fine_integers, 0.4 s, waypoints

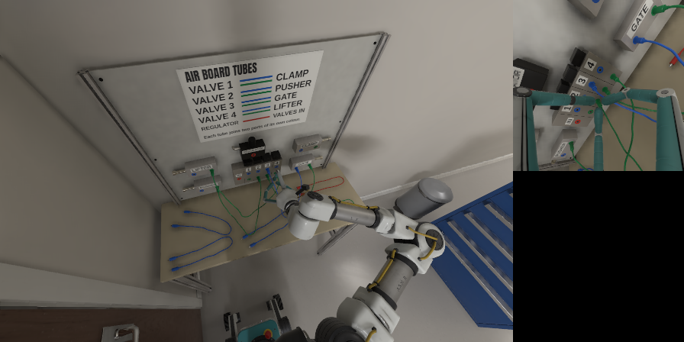R 635 -226 184, 90 0 -44, -44 1 -90, 13, tips 0 -13 168, 11 7 168, -11 7 167. Base. Head -16 53. Camera 213 -29 869, 57 -17 -80, -28 -96 0
63495,-22600,18360,-15344,15438,-9534,1276,0,-1281,16793,1078,651,16779,-1117,655,16704,0,0,0,-2873,9295

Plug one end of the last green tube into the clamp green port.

56930,-26239,18748,-16906,17408,-7913,1276,0,-1267,16786,1068,651,16787,-1126,655,16695,-17,2,-1,-2876,9313
